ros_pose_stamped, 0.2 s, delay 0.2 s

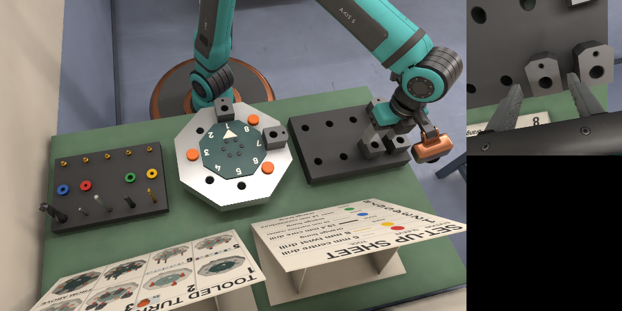R 504 440 113, 0 -1 -100, -17 98 -1, 60. Camera 905 34 777, -47 4 -88, 3 100 3
pose: {position: {x: 0.5035, y: 0.4398, z: 0.1127}, orientation: {x: -0.087, y: 0.996, z: -0.003, w: 0.002}}
gripper: {position: 0.0599}

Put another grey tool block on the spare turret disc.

pose: {position: {x: 0.5030, y: 0.4407, z: 0.0993}, orientation: {x: -0.087, y: 0.996, z: 0.000, w: 0.002}}
